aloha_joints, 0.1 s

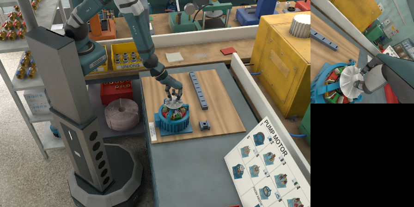R joints 77 40 124 -22 -12, 180 -483 192, -12 -6 -99, 39 -92 1, 8, tips 16 30 124, 16 61 125, 7 45 63. Torso joints 859. Base. Camera -682 -1039 1113, 58 45 -68, 59 -81 -4
[1.343, 0.693, 2.167, -0.390, -0.214, 0.08, 0.016, 0.030, 0.124, 0.016, 0.061, 0.125, 0.007, 0.045, 0.063, 0.859, 0.000, 0.000, 0.000]

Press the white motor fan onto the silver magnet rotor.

[1.342, 0.701, 2.163, -0.393, -0.214, 0.00, 0.016, 0.040, 0.121, 0.017, 0.051, 0.122, 0.006, 0.045, 0.063, 0.859, 0.000, 0.000, 0.000]
